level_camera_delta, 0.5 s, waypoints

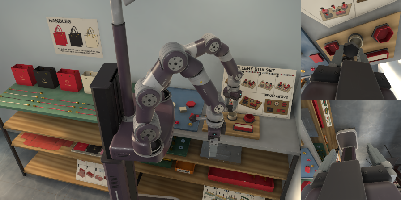R 220 871 893, 0 100 0, -15 0 -99, 94. L 426 1022 1374, -1 100 0, 69 1 -72, 44. Base. Camera 1122, -3 57 82, 100 6 0

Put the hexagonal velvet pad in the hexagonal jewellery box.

R500500500500500500500 L596505465499502499497 B500500500
